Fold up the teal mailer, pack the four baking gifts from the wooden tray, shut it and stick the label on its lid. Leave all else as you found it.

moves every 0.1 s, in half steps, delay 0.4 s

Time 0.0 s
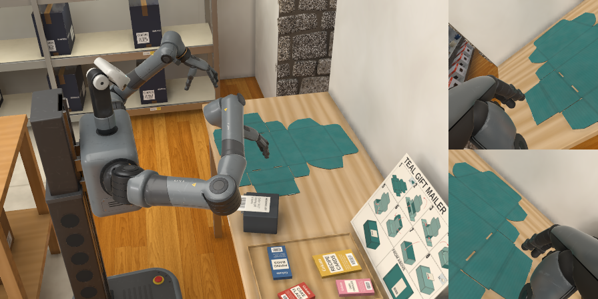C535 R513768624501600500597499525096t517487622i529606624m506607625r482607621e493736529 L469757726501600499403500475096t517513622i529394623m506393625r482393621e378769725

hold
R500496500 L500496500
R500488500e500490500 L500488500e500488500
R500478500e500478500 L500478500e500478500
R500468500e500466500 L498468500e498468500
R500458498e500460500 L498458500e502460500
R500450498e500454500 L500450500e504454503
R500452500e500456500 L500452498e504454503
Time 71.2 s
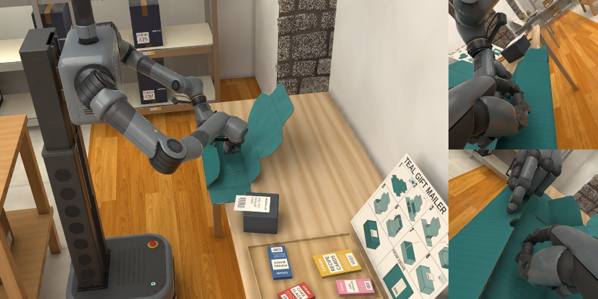C535 R499803662500600496494504600000t535577595i530611620m506540565r487538559e452733571 L474796691513596477454526585000t535423594i530389620m506460565r487462559e386740771

hold
hold
Ri499490503
hold
hold
Ri499489503
Li500503501
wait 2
L497498516506500503500
L485488526511504506500i500504501
L467480534517512509500i500504502
L451476542518516512500
Ri499489504 L446480549520518510500e484446532
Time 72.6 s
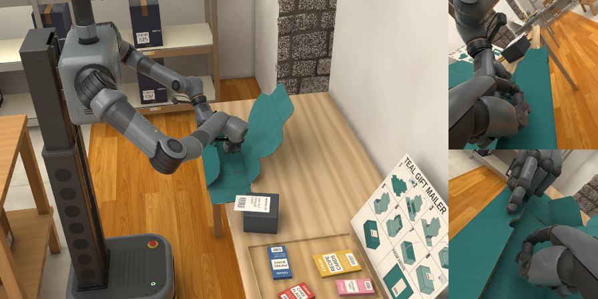C535 R499803663500600496494504600000t535577595i530611620m506540565r487538559e452733571 L474796691513596477454526585000t535423594i530390620m506460565r487462559e386740771

L449490553519516510500
L458498561513512509500i500501500
L464504569507506505500i500499499
Ri499488503 L474502574507504503500i500497499
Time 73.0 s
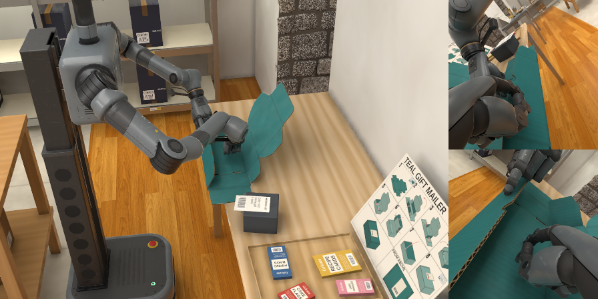C535 R499803663500600496493504600000t535577595i530610620m506540565r487538559e452733571 L467792698507599486461515591000t535423594i529392622m506460565r487462559e385731777

L483498578511502504500
L499494571515500507500i500498499
L513492558517500507500
L536490537513500507500
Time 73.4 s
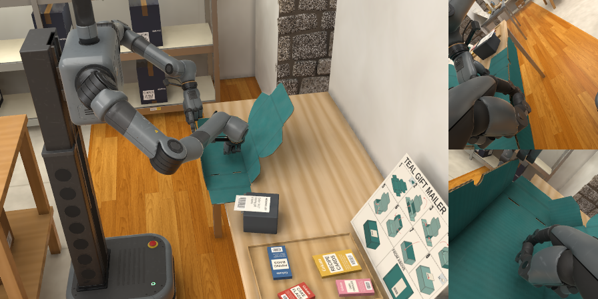C535 R499803663500600496493504600000t535577595i530610621m506540565r487538559e452733571 L457791711502600496468504595000t535423594i529393622m506460565r487462559e379719782

L553490518507500503500
L563494500
L564496486
L556498472500498500500
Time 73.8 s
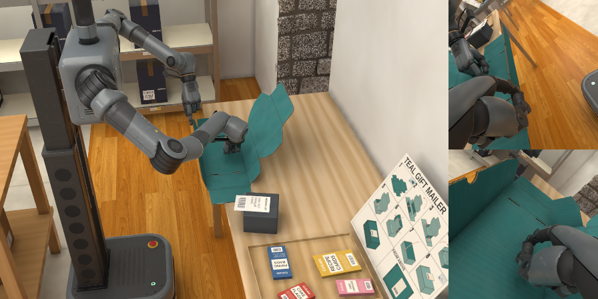C535 R499803663500600496493504600000t535577595i529610620m506540565r487538559e452733571 L456790726498600506469493595000t535423594i530390621m506460565r487462559e378709785

Ri499489504 L550502461
L538508450i500499500
L527510444
L511512441
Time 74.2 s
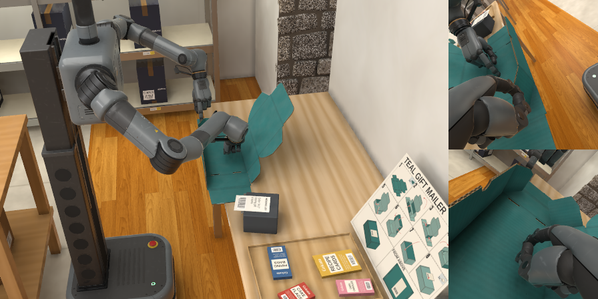C535 R499803663500600496493504600000t535577595i529610620m506540565r487538559e452733571 L468788727497599510470490595000t535423594i529391621m506460565r487462559e387717783

L500512439
Ri499489503 L491508449i500498499
L489504463
L490504478
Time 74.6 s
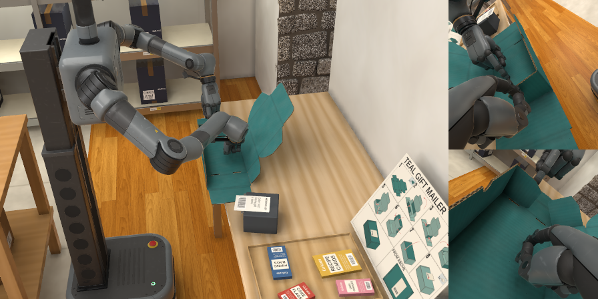C535 R499803663500600496493504600000t535577595i530610621m506540565r487538559e452733571 L476789717497599510469490595000t535423594i529391621m506460565r487462559e396725779

hold
hold
hold
hold
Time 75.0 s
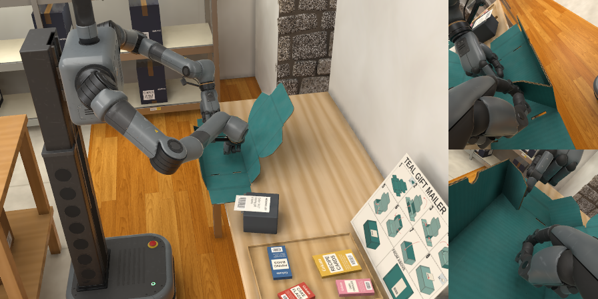C535 R499803663500600496493504600000t535577595i530610621m506540565r487538559e452733571 L474790707497599510469490595000t535423594i529390621m506460565r487462559e398730776

hold
L504500503
L506498509
L511492527
L514486545496498499500
R496516491490502500500 L505480560489496496500
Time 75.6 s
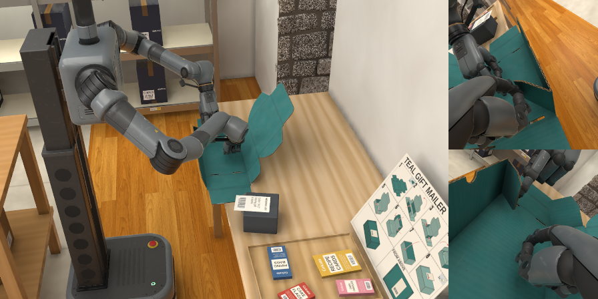C535 R499803663500600496493504600000t535577595i530610621m506540565r487538559e452733571 L474791706497599510469490595000t535423594i530390620m506460565r487462559e398730776

R492506488490508500500 L493478568481494492500i500500501
R487486483490520500500 L479488567475490491500i500501500
R483464481492530498500 L470504563472486488500i500501500
R483448484494534499500i500499500 L464516560470486486500
